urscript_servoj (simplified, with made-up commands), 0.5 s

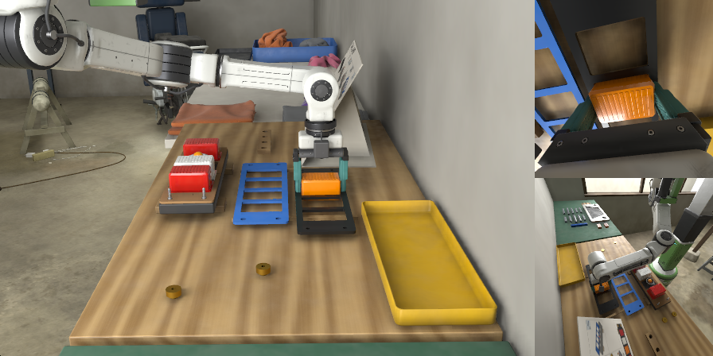R joints -76 73 90 65 -75 -83 90, 779 365 30, 0 0 -100, 98 18 0, 90. Torso joints 473. Base. Camera 937 -939 533, -20 92 -35, 98 20 -3
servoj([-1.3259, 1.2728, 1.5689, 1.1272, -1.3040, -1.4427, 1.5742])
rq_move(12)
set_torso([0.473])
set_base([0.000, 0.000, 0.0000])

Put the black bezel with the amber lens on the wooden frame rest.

servoj([-1.3232, 1.2727, 1.5814, 1.1226, -1.3062, -1.4301, 1.5732])
rq_move(0)
